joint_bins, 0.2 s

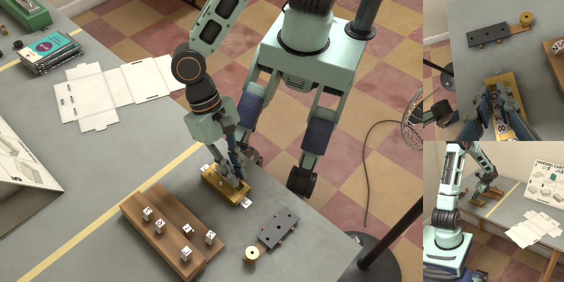R joints -2 31 -22 113 54 53 52, 499 8 855, 14 46 -87, 95 -30 -1, 14. Torso joints 280. Base. Camera 918 164 1557, -54 -28 -79, -46 89 0

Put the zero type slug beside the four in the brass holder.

128 128 128 127 128 128 128 54 128 128 128 128
